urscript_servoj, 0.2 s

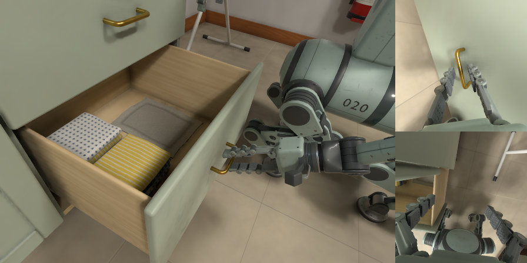R joints 74 7 -79 79 -107 95 -110, 551 73 344, 0 0 -100, 0 -100 0, 116. L joints -41 67 -39 105 -76 -54 47, 289 414 118, 86 12 -50, 50 0 87, 32. Torso joints 37. Camera 236 795 545, 28 -67 -68, -88 -47 10
servoj([1.2893, 0.1239, -1.3864, 1.3791, -1.8742, 1.6582, -1.9251]) # right
rq_move(0) # right
servoj([-0.7100, 1.1626, -0.6872, 1.8305, -1.3281, -0.9439, 0.8226]) # left
rq_move(184) # left
set_torso([0.037])

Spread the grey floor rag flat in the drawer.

servoj([-0.7375, 1.1762, -0.6884, 1.8504, -1.3337, -0.9706, 0.8263]) # left
